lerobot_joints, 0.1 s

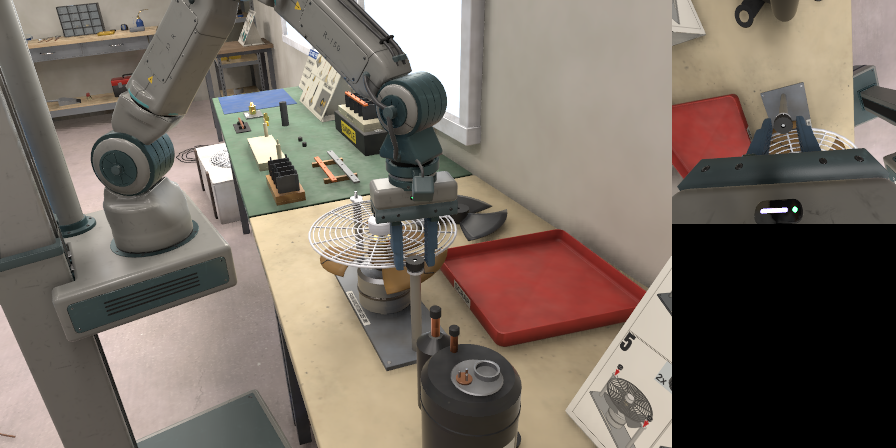R joints 36 34 -28 98 19 53 42, 352 -436 174, 0 0 -100, -92 39 0, 34. Torso joints 514. Camera -35 -970 560, 40 80 -44, 87 -48 -8
{"j1.pos": 35.9, "j2.pos": 34.1, "j3.pos": -27.9, "j4.pos": 97.9, "j5.pos": 19.2, "j6.pos": 52.9, "j7.pos": 41.5, "grip.pos": 31, "t1.pos": 513.8}

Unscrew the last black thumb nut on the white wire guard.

{"j1.pos": 30.6, "j2.pos": 36.0, "j3.pos": -35.5, "j4.pos": 97.9, "j5.pos": 24.9, "j6.pos": 54.3, "j7.pos": 69.7, "grip.pos": 31, "t1.pos": 514.0}
